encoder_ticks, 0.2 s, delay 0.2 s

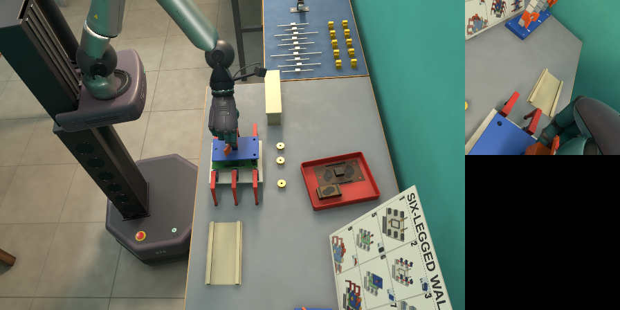R joints -10 33 -44 109 -23 36 90, 419 -283 158, 0 0 -100, -17 -99 0, 7, tips 15 30 124, 15 60 126, 6 45 63, -10 43 55, -22 41 51. Torso joints 681. Base. Camera 426 -919 972, -2 58 -81, 98 -13 -12
1935,2418,1549,3292,1791,2459,3072,7,15,30,124,15,60,126,6,45,63,-10,43,55,-22,41,51,681,0,0,2048

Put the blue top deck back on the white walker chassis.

1920,2422,1537,3292,1784,2473,3087,0,16,42,121,17,49,122,6,45,63,-10,44,55,-21,41,51,681,0,0,2048
